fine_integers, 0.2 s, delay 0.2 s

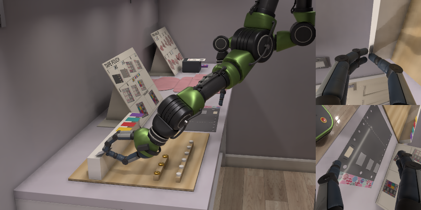R 408 -63 85, 21 66 -72, 46 58 67, 126, tips 0 -75 145, 12 74 147, -12 74 147. L 497 663 96, 95 18 -27, -26 -6 -96, 1, tips 0 9 145, 12 -9 147, -12 -9 146. Base. Camera -81 1583 562, 40 -87 -29, -91 -41 -3
40818,-6297,8458,8133,27812,11695,12610,0,-7513,14530,1151,7434,14666,-1151,7428,14669,49718,66306,9648,-15069,12445,-9553,78,0,891,14483,1152,-885,14695,-1152,-909,14621,0,0,0

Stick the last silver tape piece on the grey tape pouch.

40782,-6300,8474,8127,27803,11706,12610,0,-7489,14586,1152,7360,14675,-1151,7425,14673,42956,59390,11682,-14502,14571,-10390,56,0,922,14480,1152,-849,14690,-1151,-774,14620,5,-7,3
